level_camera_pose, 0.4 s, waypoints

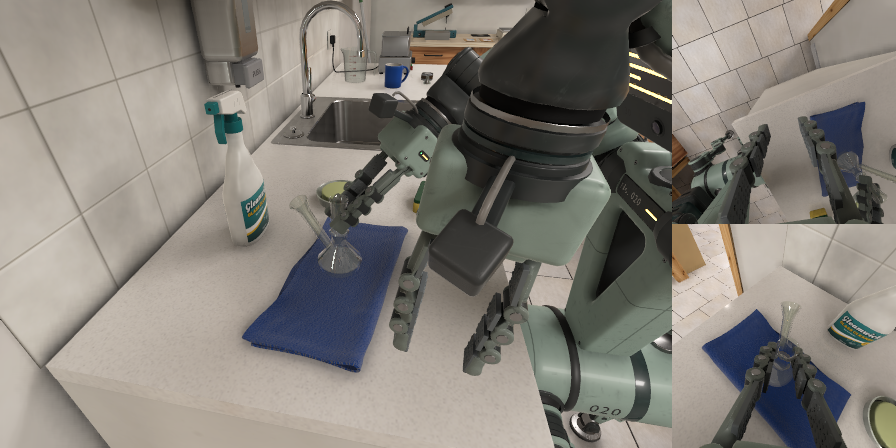R 4 279 435, -69 71 -16, -23 0 97, 23. L 81 236 184, -9 100 4, -94 -10 34, 44. Camera 1320, -1 56 83, 100 2 0
R501570359431571484477500597023 L520559296491600504406490534044

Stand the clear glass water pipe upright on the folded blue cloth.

R501571359431571483477500597000
